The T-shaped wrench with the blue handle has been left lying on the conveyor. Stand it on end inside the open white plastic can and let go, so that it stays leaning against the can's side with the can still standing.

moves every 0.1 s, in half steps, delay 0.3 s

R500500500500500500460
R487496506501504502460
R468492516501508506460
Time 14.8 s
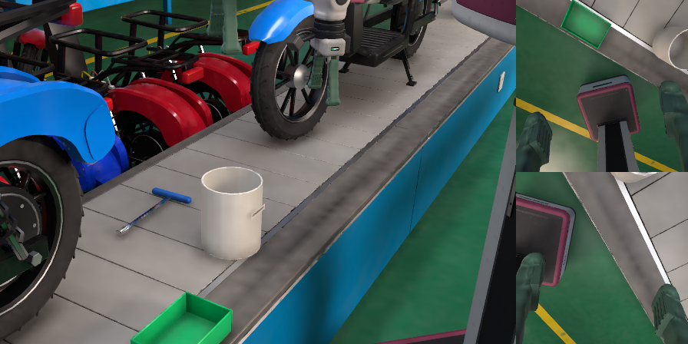C526 R538615582500600500474500597100e577562627 L488567504500600500474500597100e540526476

R446490527500514511500
R427486538500520515500
R419484544502522519460
R417482544502522519500
R416482543502522519500
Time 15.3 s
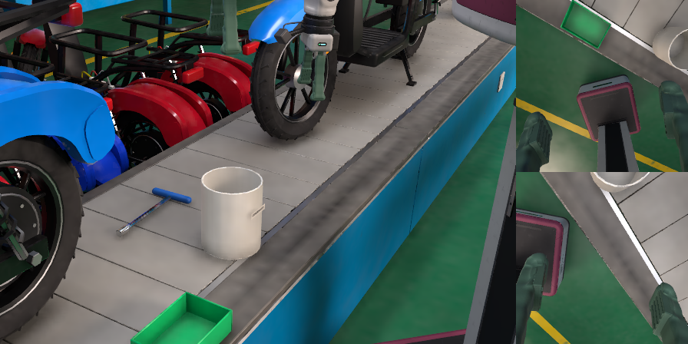C526 R525612589491600501487498599083e573556629 L488567504500600500474500597100e540526476

R414482543503522518500
R414482543503522518500
R417482544502522519500
R417482544502522519500
R415482545503524518500
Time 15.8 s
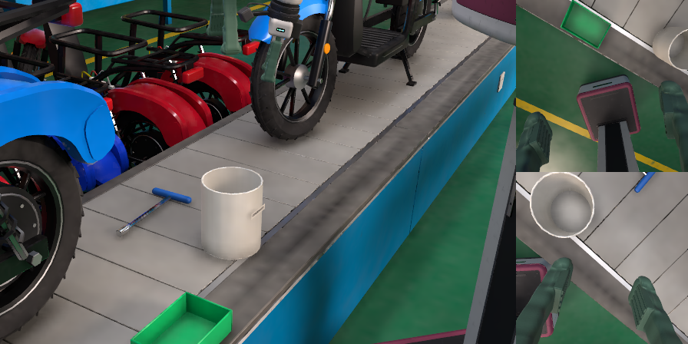C526 R502607602476597506509496599055e566551629 L488567504500600500474500597100e540526476

R415482545504524520500
R416482543502522521500
R417482544502522519500
R417482544503522518500
R427484538503520516500
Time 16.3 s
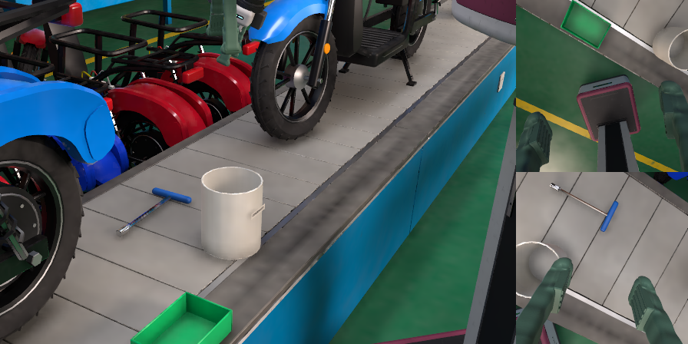C526 R481602614464592514529497596055e557552625 L488567504500600500474500597100e540526476

R443488529502516514500
R464492518502510510500
R487496506
hold
hold
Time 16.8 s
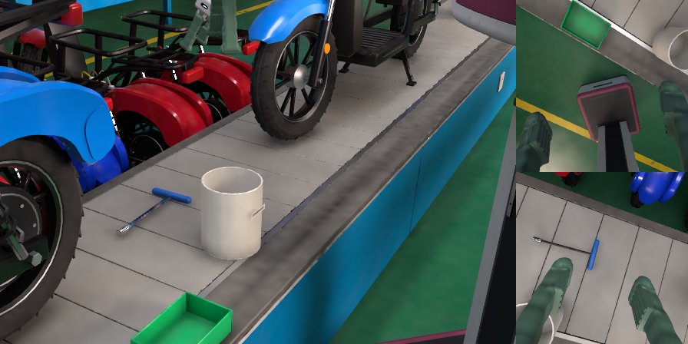C526 R463599624456587522545500589055e547553619 L488568504500600500474500597100e540526476

hold
R500502500 L500502500
R500508500e500508500 L500506500e500508500
R500514500e500516500 L502514499e500516500
R500520500e500522500 L500522500e500522500
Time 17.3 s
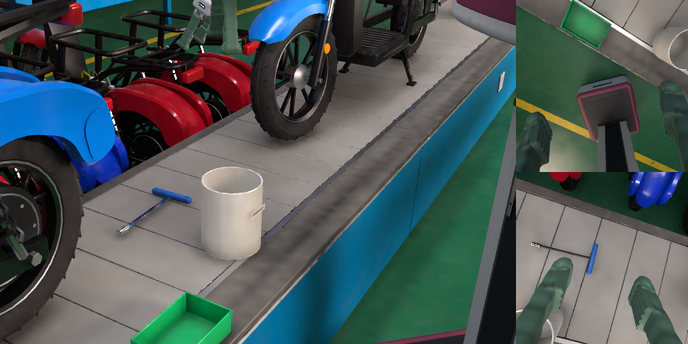C526 R463599624455587522545500589055e547553619 L488568504500600500474500597100e540526476

R500526500e500528500 L499528498e500528500
R500534500e500536500 L500534500e500536500
R500540500e500542500 L500540500e500542500
R500546500e500546500 L500546500e500546500
R500552500e501548497 L500552500e500550500
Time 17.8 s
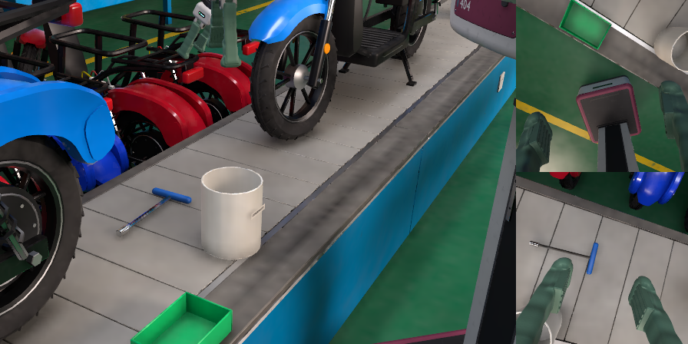C526 R463606624455587522545500589055e547560619 L488575504500600500474500597100e540533476

R502554499e501548497 L502554499e500552500
R502546499e502544499 L502546499e500548500
R500540500e500542500 L500540500e500540500
R500542500e499542498 L500542500e500542500
R500540500e500540500 L500538500e500540500
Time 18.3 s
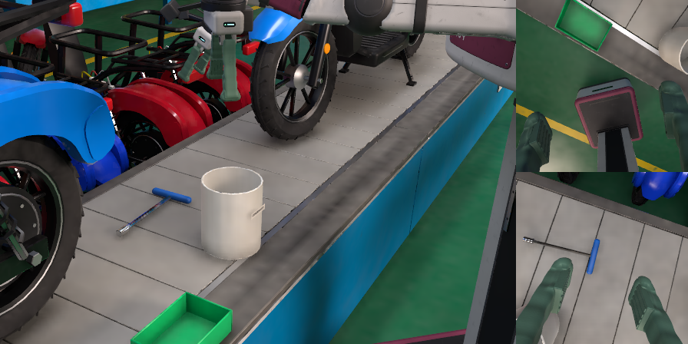C526 R463620624455587522545500589055e547573619 L488588504500600500474500597100e540547475

R499540498e500540500 L500540500e500540500
R499536498e500538500 L499538498e500538500
R500536500e500538500 L502536499e500538500
R502538499e500540500 L502538499e500540500
R502540499e500540500 L500540500e500540500
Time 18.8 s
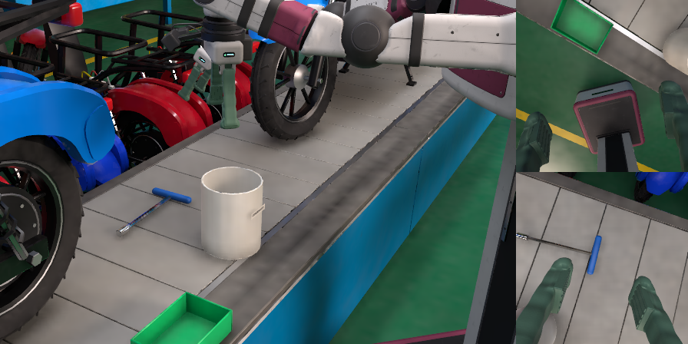C526 R463632624455587522545500589055e547584618 L488601504500600500474500597100e540558476

R500538500e500538500 L500538500e500538500
R500538500e500538500 L500538500e500538500
R500536500e500538500 L500538500e500538500
R500540500e500540500 L500540500e500540500
R500540500e500540500 L500540500e500540500
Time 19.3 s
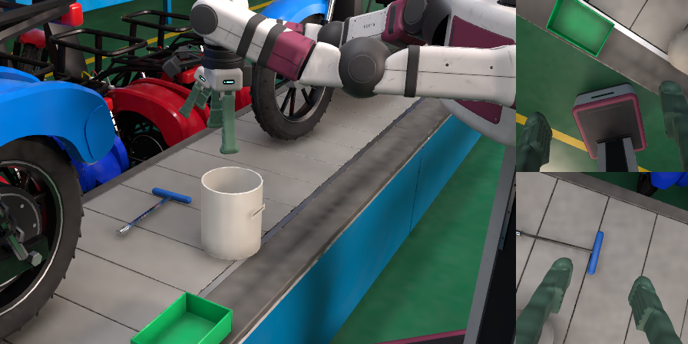C526 R463642624455587522545500589055e547595619 L488611504500600500474500597100e540569475

R500538500e500540500 L500538500e500540500
R500538500e500540500 L502540499e500542500
R500538500e500540500 L502538499e500540500
R502540499e500540500 L500540500e500540500
R502540499e500540500 L500542500e500540500
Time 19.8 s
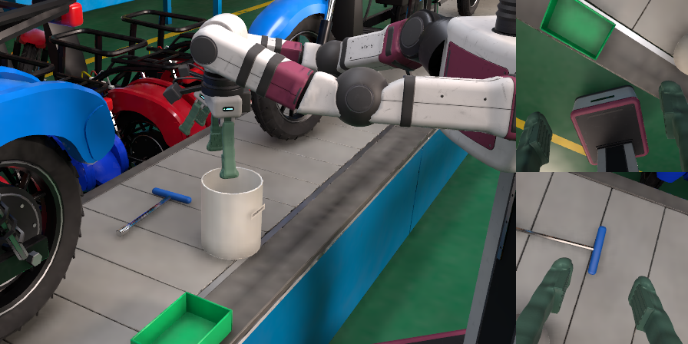C526 R463653624455587522545500589055e547607619 L488622504500600500474500597100e540580475

R500538500e500540500 L500538500e500538500
R500540500e500542500 L500540500e500540500
R500542500e500544500 L499542498e500544500
R500544500e500544500 L501544497e500544500
R500542500e500542500 L500540500e500542500
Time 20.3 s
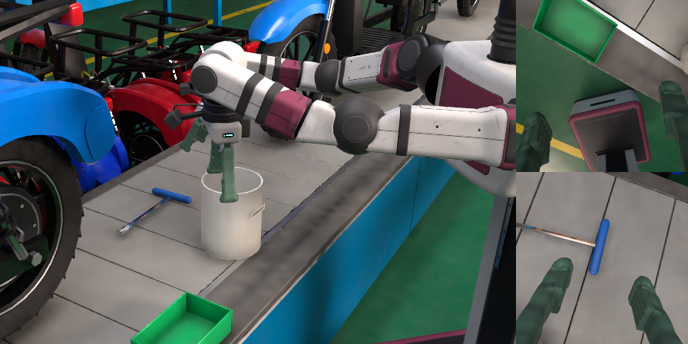C526 R463664624455587522545500589055e547618619 L488633504500600500474500597100e540591476

R500540500e500542500 L500540500e500542500
R500542500e500544500 L500544500e500544500
R500544500e500544500 L500546500e500546500
R500540500e500542500 L500540500e500542500
R502534499e501538502 L502532499e500536500
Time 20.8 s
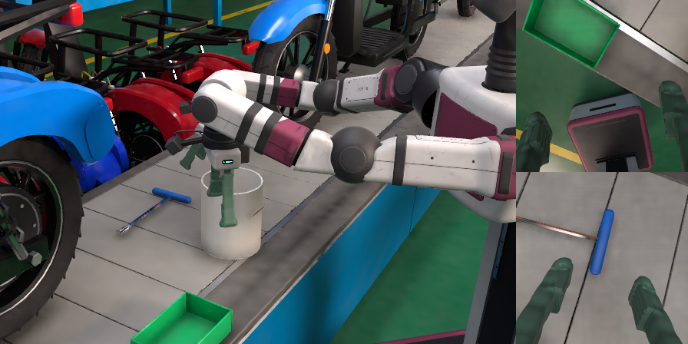C526 R463678624455587522545500589055e547630619 L488647504500600500474500597100e540604476

R501526497e499532503 L502526499e500528500
R500518500e498522501 L500520500e500520500
R500510500e500512500 L500512500
R500506500
hold
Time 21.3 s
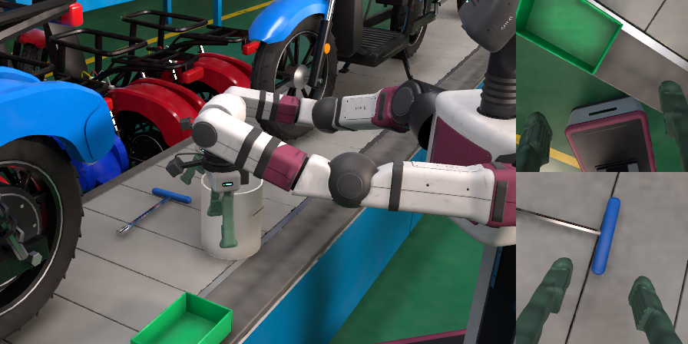C526 R463685624455587522545500589055e547640619 L488654504500600500474500597100e540613476

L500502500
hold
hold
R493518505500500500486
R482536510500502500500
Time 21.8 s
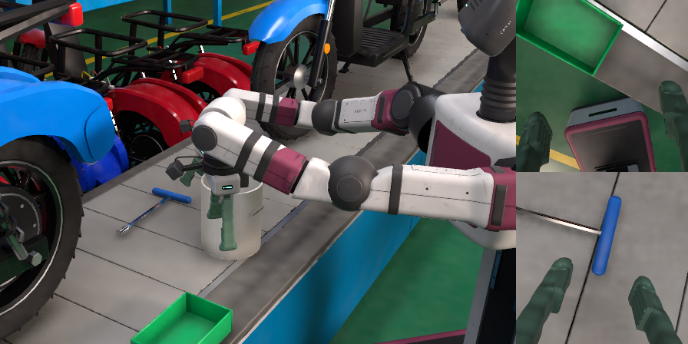C526 R463686624455587522545500589055e547640619 L488655504500600500474500597100e540613476

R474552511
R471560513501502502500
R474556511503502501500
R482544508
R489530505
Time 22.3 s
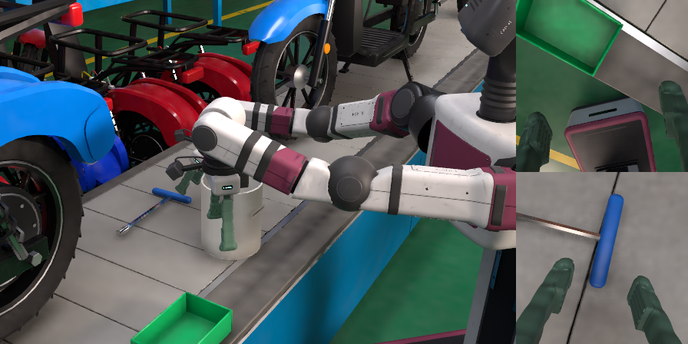C526 R458697627456587522546500589046e542644613 L488655504500600500474500597100e540613476

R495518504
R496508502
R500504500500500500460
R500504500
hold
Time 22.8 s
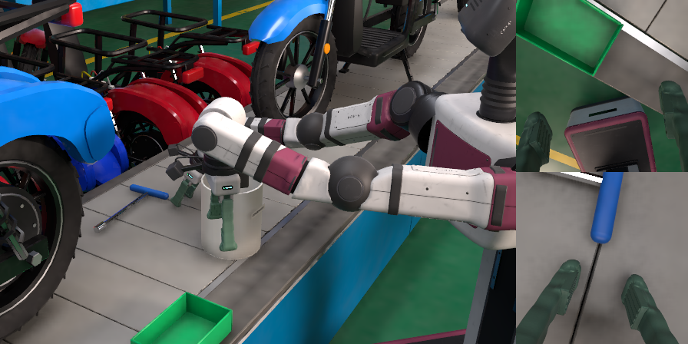C526 R455704628456587523546500589041e538645608 L488655504500600500474500597100e540613476

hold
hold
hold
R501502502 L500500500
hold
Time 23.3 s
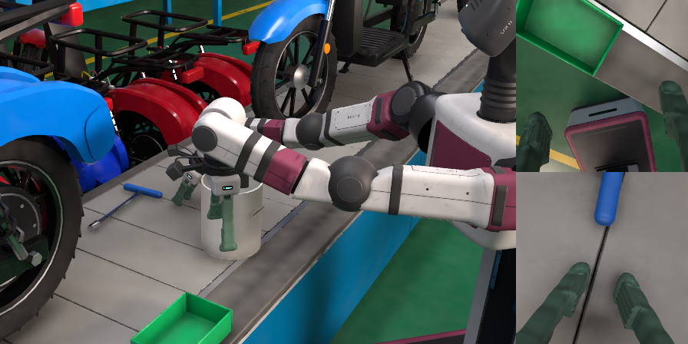C526 R455704628456587523546500589011e538645608 L488655504500600500474500597100e540613475

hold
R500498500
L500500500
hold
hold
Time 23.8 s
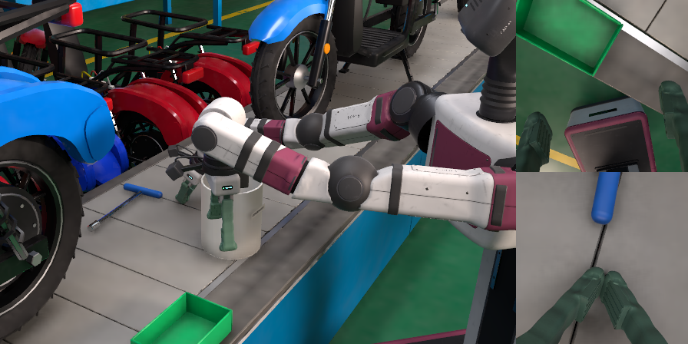C526 R455705628456587523546500589000e538645608 L488655504500600500474500597100e540613476

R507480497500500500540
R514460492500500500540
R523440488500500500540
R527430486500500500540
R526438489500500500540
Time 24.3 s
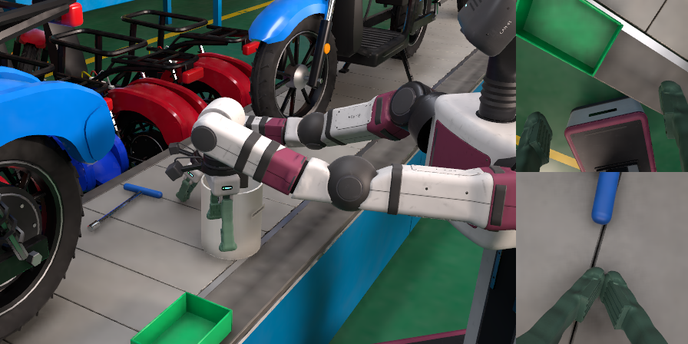C526 R457699627456587523546500589000e541645611 L488655504500600500474500597100e540613476

R518454492499500498540
R509476496499500498540
R504492498500500500533
hold
hold
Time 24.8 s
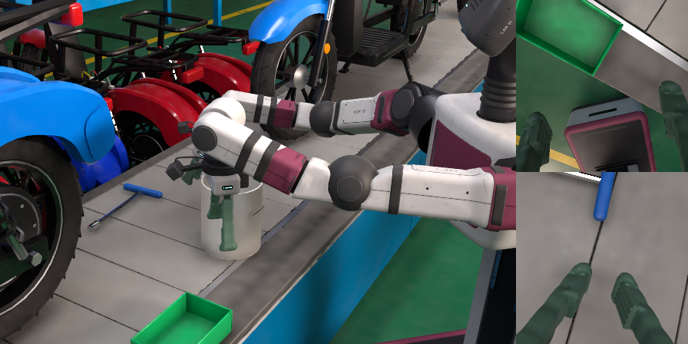C526 R462686624456586524546499589031e546641618 L488655504500600500474500597100e540613476

hold
R497496499494506502500
R496492500489514505500
R494490501483522507500
R494490501480526509500
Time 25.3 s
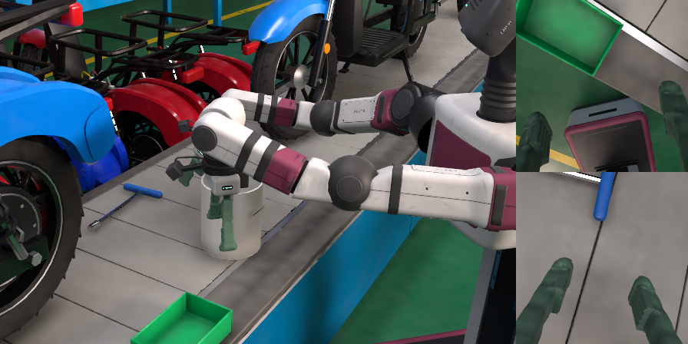C526 R462686624455587523549503587055e546640618 L488655504500600500474500597100e540613476

R494488501481528511500
R494488501481528511500
R494488501478526509500
R494488501478528509500
R494488501479528511500
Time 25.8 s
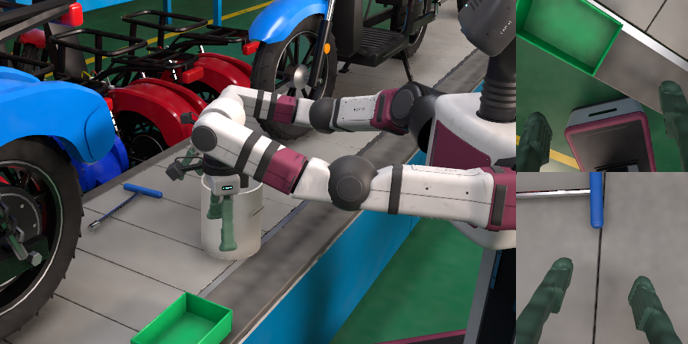C526 R460683625453586519567521572055e546639619 L488655504500600500474500597100e540613476

R494488501481526511500
R494488501480526509500
R494486501479528511500
R494488501479528511500
R494488502480528509500
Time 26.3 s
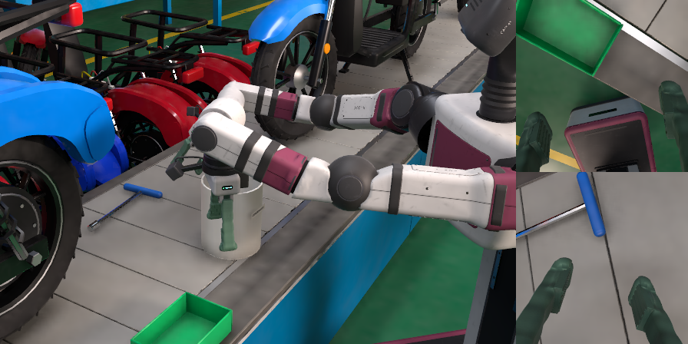C526 R458680625449585514579540546055e546637620 L488655504500600500474500597100e540613476

R494488501480528509500
R494488501479526511500
R494488501479526511500
R494486501480528509500
R494488501480528509500
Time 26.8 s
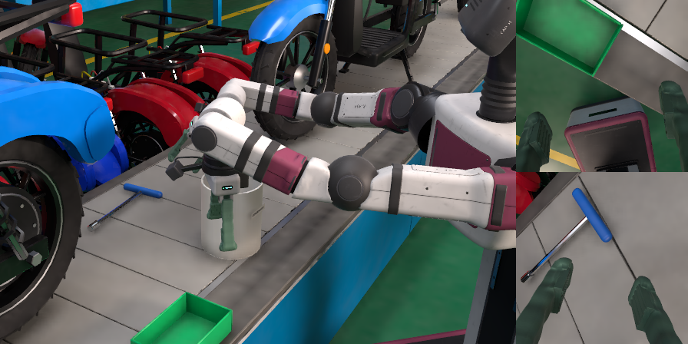C526 R456676625443581512582556510055e547636621 L488655504500600500474500597100e540613476

R494488502481526511500
R494488502479526511500
R494488501478528509500
R494488501480528509500
R492486501481528511500
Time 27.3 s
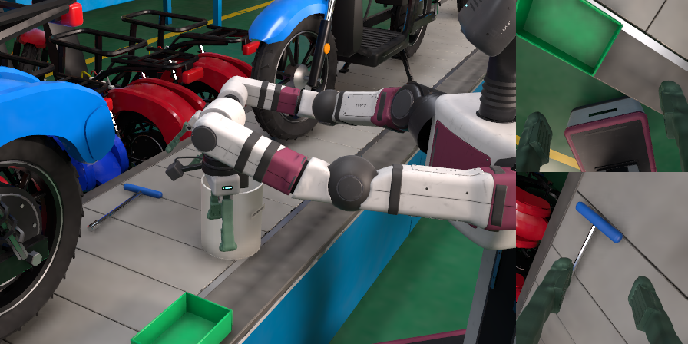C526 R455673626439578512576562480055e548635622 L488655504500600500474500597100e540613476

R494488502479528511500
R494488502479526511500
R494486501480526509500
R494486501480528509500
R494488501481528511500
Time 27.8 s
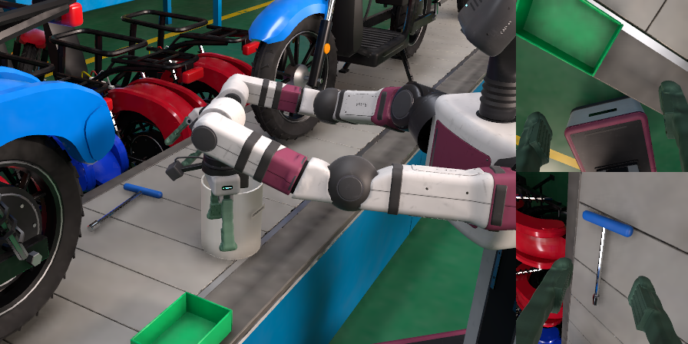C526 R453670626434574513560562449055e549634622 L488655504500600500474500597100e540613476

R494488502479528511500
R494488502478528509500
R494488501480526509500
R494488501481526511500
R494488502481528511500
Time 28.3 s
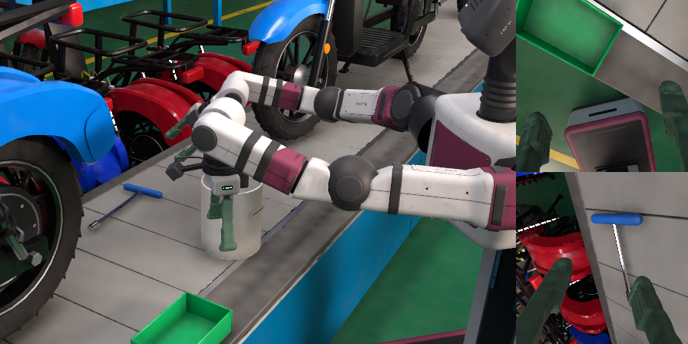C526 R451666627431571517536553424055e548633623 L488655504500600500474500597100e540613476

R494488502478528509500
R494488501478528509500
R494488502480528509500
R494488502481528511500
R494488502481528511500
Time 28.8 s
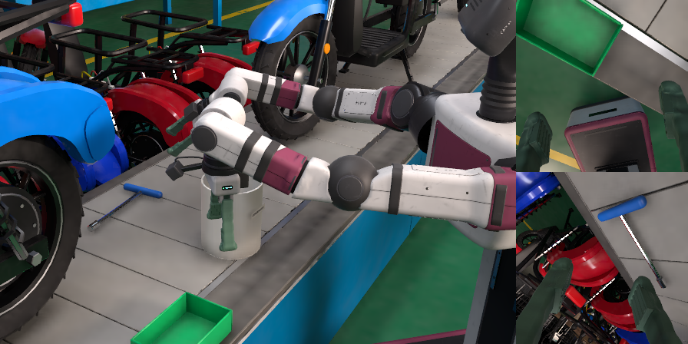C526 R449663627430567522506537407055e547633622 L488655504500600500474500597100e540613476

R494488501478526509500
R494488501478526509500
R494488502481528511500
R494486502481528511500
R494486502480528509500
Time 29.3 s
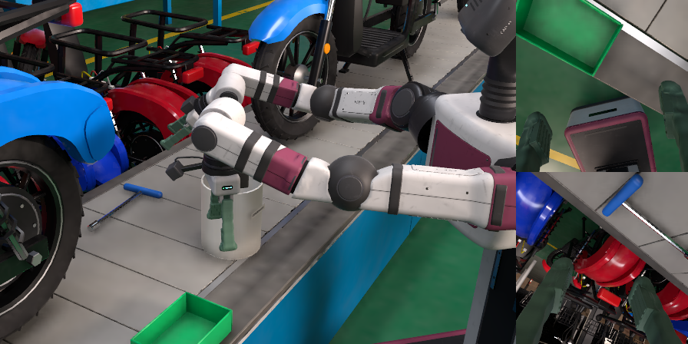C526 R448659628430565528478517404055e545632621 L488655504500600500474500597100e540613476

R496490502483522507500
R496494502487516506500
R498496501
hold
hold
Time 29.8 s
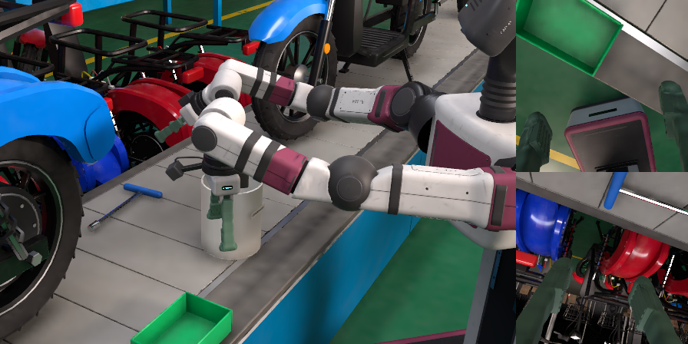C526 R446657628431565532458500409055e543631619 L488655504500600500474500597100e540613476

hold
R500508500e500508500 L502508499e500510500
R500520500e500522500 L502520499e500522500
R500534500e500536500 L500534500e500534500
R500544500e500544500 L500544500e500544500
R500552500e502548499 L500552500e500552500
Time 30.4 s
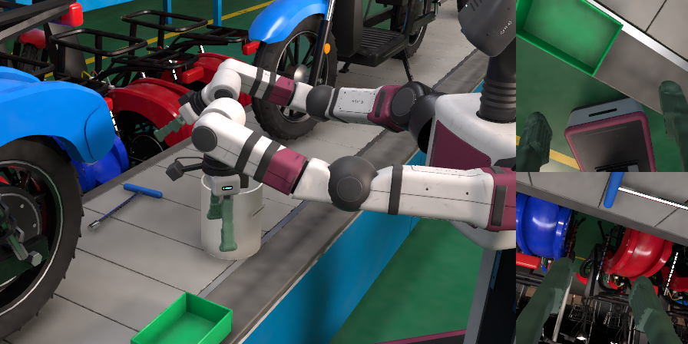C526 R446659628431565532458500409055e543634619 L488657504500600500474500597100e540616476

R500550500e502548499 L500550500e500550500
R500546500e500546500 L500546500e500546500
R500544500500502500500e500544500 L500544500e500544500
R500540500e500542500 L500540500e500540500
R499540498e500542500 L500542500e500542500
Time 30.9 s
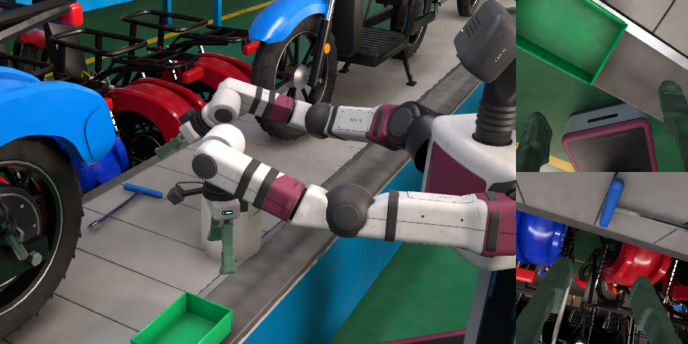C526 R446673629431565532458500409055e543647619 L488671504500600500474500597100e540629476

R500542500e503542501 L499542498e500542500
R500540500e503540501 L500540500e500542500
R502534499e501538502 L500534500e500538500
R502524499e501532502 L502526499e500530500
R500512500e501518502
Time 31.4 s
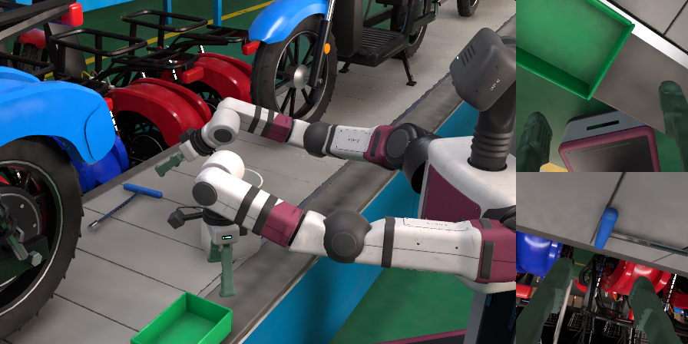C526 R446685629431565533457500410055e543658619 L488683504500600500474500597100e540641475

L500502500
hold
hold
hold
R489516505500500500486
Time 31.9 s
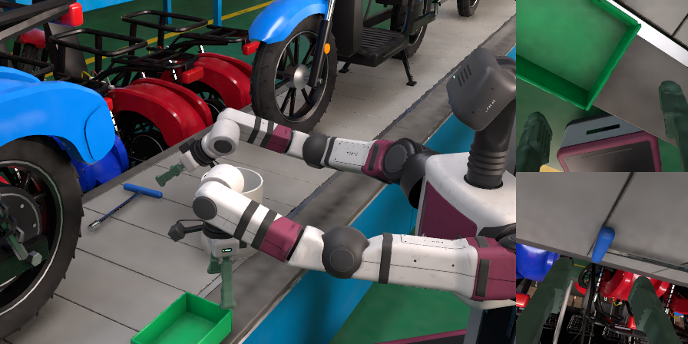C526 R446688629431565533457500410055e543663619 L488686504500600500474500597100e540644476

R477532512501498502500
R464544518
R459550520
R463546516
R472538512
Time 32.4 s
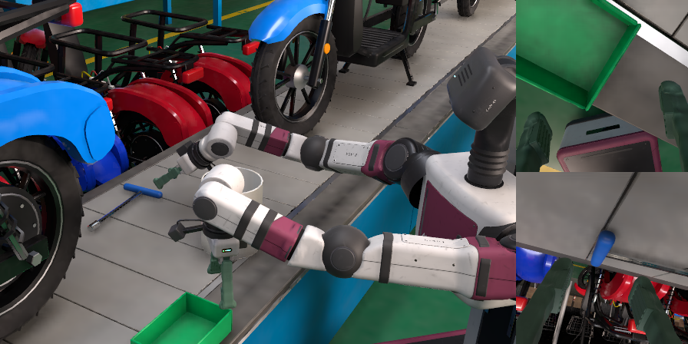C526 R443693631431564532458500409054e539665615 L488686504500600500474500597100e540645476

R482526508
R489514505
R496506502
R498504501
R498504501500500500460
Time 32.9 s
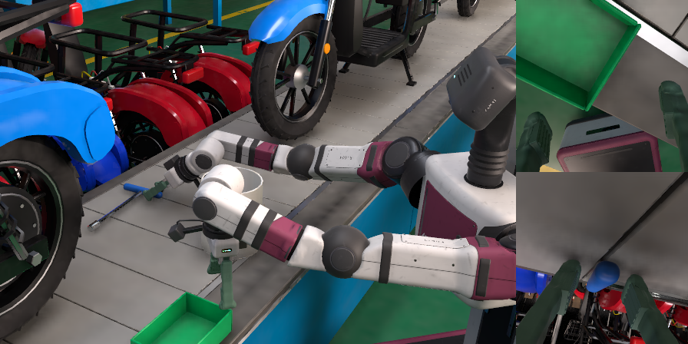C526 R435703634431564532458500409041e533666608 L488686504500600500474500597100e540645476

hold
hold
hold
R500504500
hold
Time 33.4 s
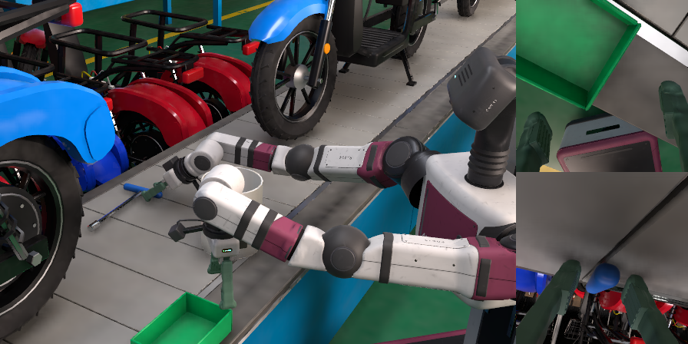C526 R435703634430564533458500409038e532666608 L488686504500600500474500597100e540645476

hold
hold
hold
hold
hold
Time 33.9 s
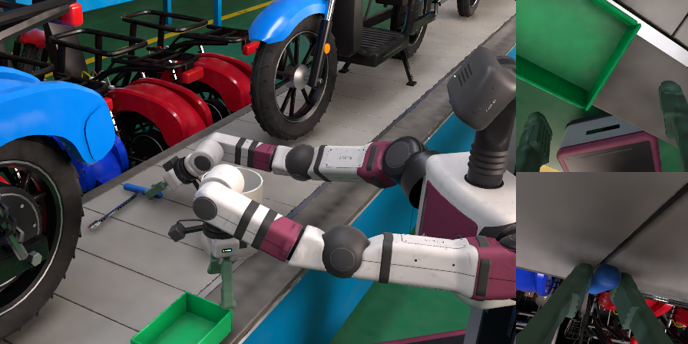C526 R435703634430564532458500409019e532666608 L488686504500600500474500597100e540645476

hold
R501478497504494498500
R503452497510488498500
R509422496513484501500
R514404492515480500500
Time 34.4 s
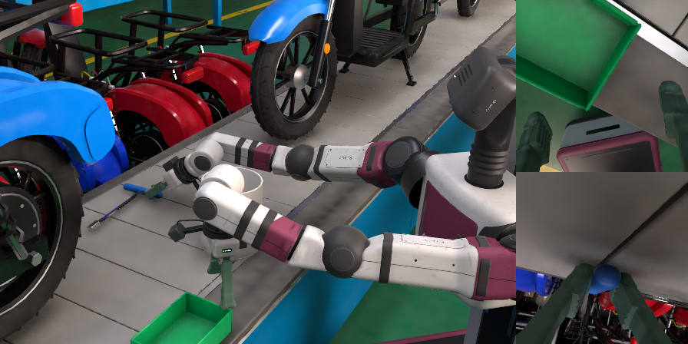C526 R435703634430564532458500409019e533666609 L488686504500600500474500597100e540645476

R518400490517480499500
R521402489517480499500
R523404488516480497500
R526402484517480499500
R530402483517482499500
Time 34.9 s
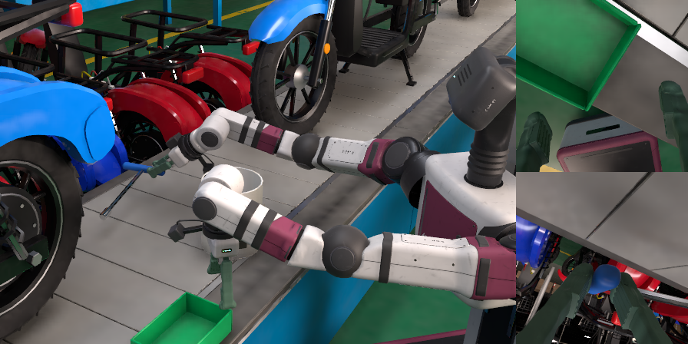C526 R439678632426561529477517404019e538658617 L488686504500600500474500597100e540644476

R534406483517482499500
R535408481517482499500
R539410479519480498500
R543410477520480500500
R547412478520482500500
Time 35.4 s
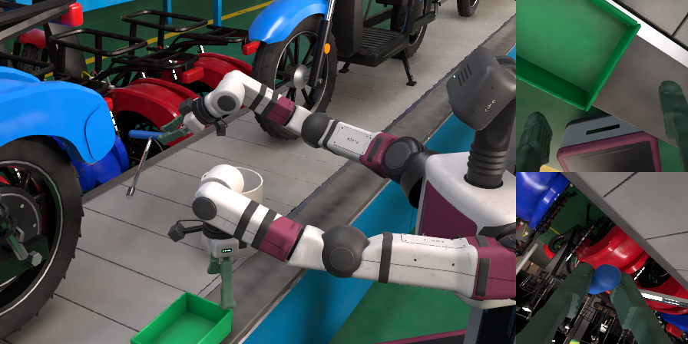C526 R447653627423558525495534406019e543646622 L488686504500600500474500597100e540644476

R551414476523482499500
R552418473523480499500
R554426473525480498500
R554432473526480500500
R553440471526482500500
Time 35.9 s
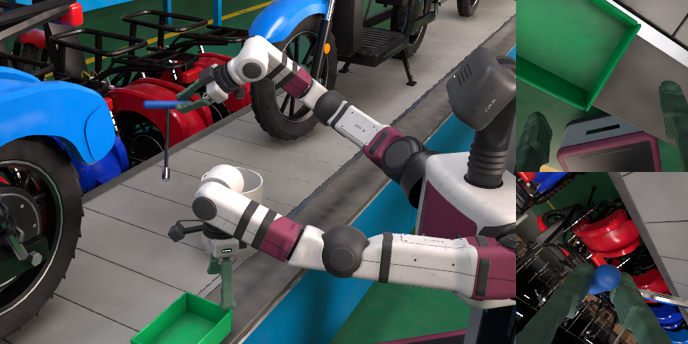C526 R459632621420555523511551415019e551633626 L488686504500600500474500597100e540645476

R551450472527484497500
R541462478523486499500
R529474486517490499500
R516486491
hold
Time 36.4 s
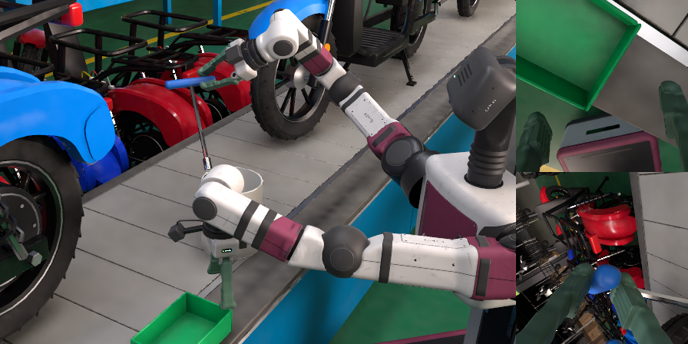C526 R473616613417552522526570434019e559623627 L488686504500600500474500597100e540645476

R500498500500500500500
hold
hold
hold
hold
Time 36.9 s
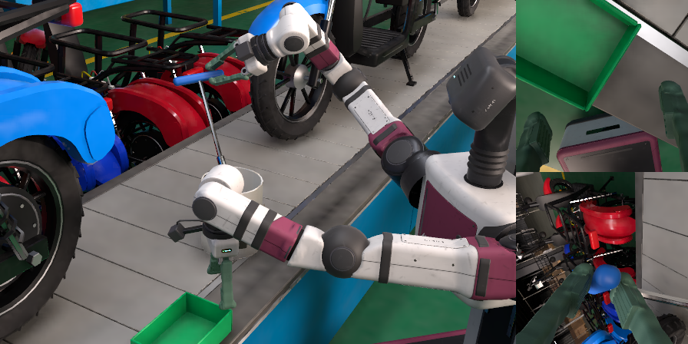C526 R476614612417551523529574439019e559622627 L488686504500600500474500597100e540645476

R502516484504498500500
R502534469510496498500
R503554457515494494500
R505570450517492493500
R507578451518490492500
R511582454518488492500
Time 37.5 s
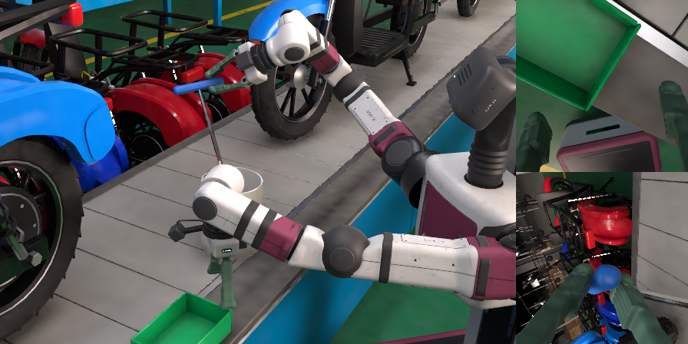C526 R476621606418551524532577445019e558624627 L488686504500600500474500597100e540645476

R514582457518488492500
R516578461518488492500
R514566468515490494500
R515552474511492495500
R513534484507494497500
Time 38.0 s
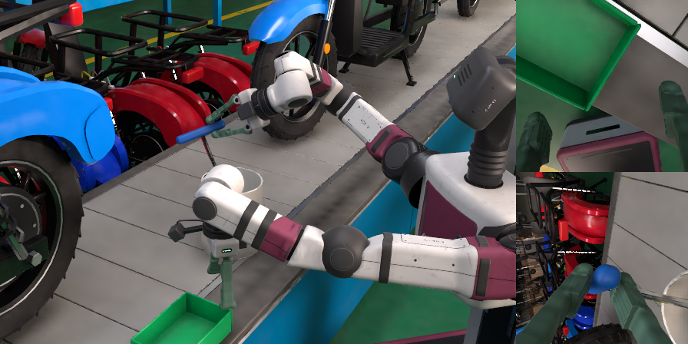C526 R478644593418552526542584464019e553633627 L488686504500600500474500597100e540645476

R507520491504496498500
hold
hold
hold
R502498499
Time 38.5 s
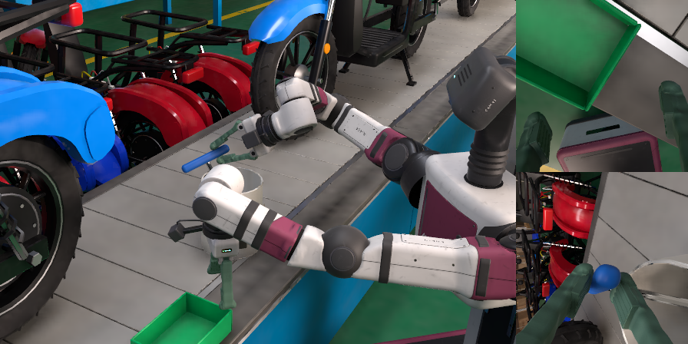C526 R481654589419552525546585472019e551639627 L488686504500600500474500597100e540645476

R500500500500500500523
hold
hold
R502498499
hold
hold
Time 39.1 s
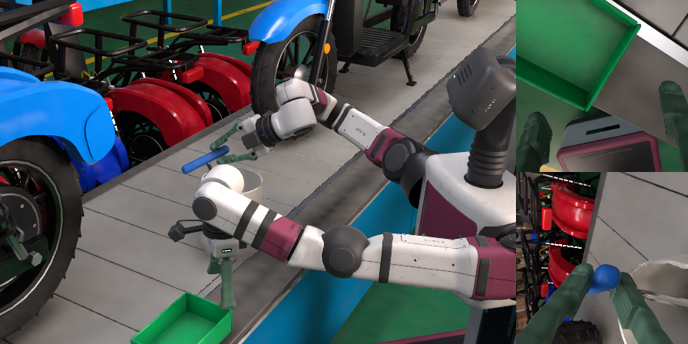C526 R480654589419552525546584472020e551639627 L488686504500600500474500597100e540645476

hold
hold
R502498499
R510494498
R521486493
R536474489
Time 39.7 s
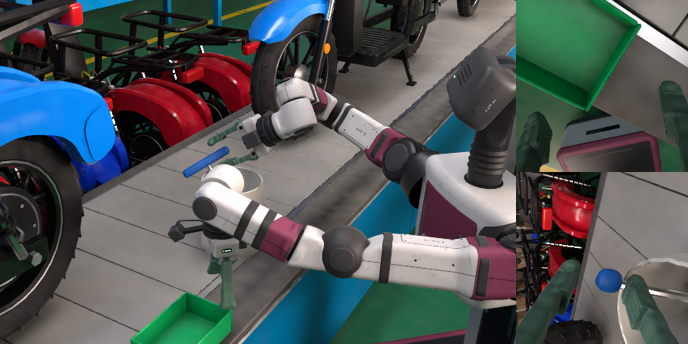C526 R481653589419552525546584472042e551639627 L488686504500600500474500597100e540645476

R549464488500500500523
R548448486498496501500
R542434486496494502500
R532424488496494502500
R522420491495492504500
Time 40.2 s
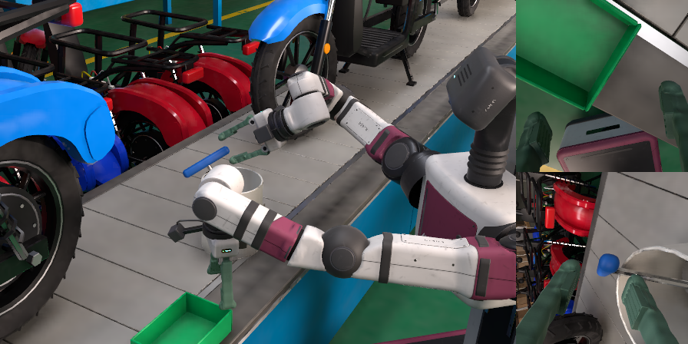C526 R490646586418552524545585472042e556629628 L488686504500600500474500597100e540645476

R513430494
R509448496
R503474497
hold
hold
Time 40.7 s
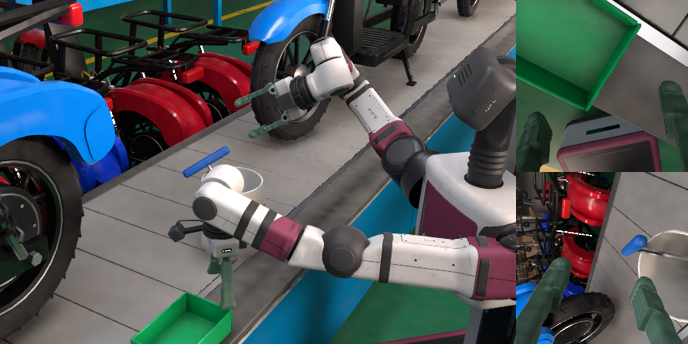C526 R497626584416551518545585472065e555623626 L488686504500600500474500597100e540645476

hold
hold
hold
hold
hold
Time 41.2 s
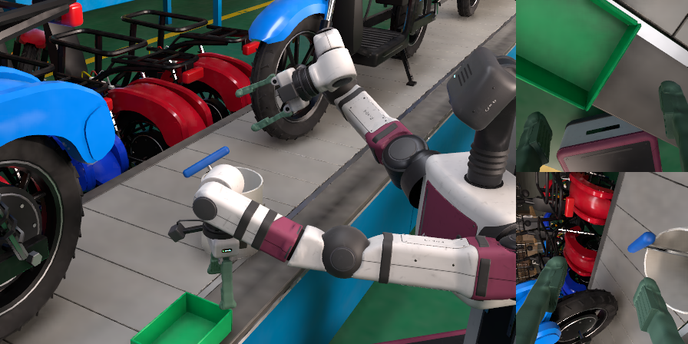C526 R497625584416551518545585472065e553624625 L488686504500600500474500597100e540645476

hold
hold
hold
hold
hold
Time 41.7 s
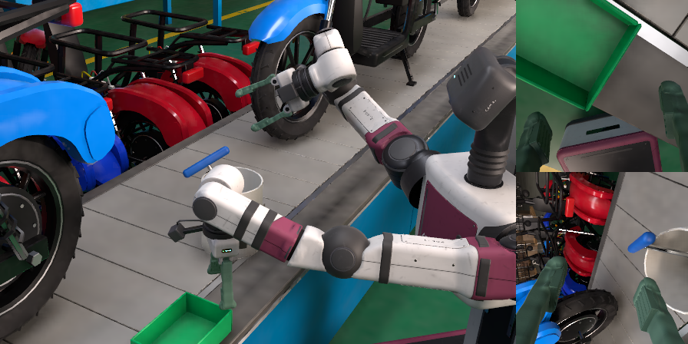C526 R497625584416551518545585472065e553624625 L488686504500600500474500597100e540645476

done
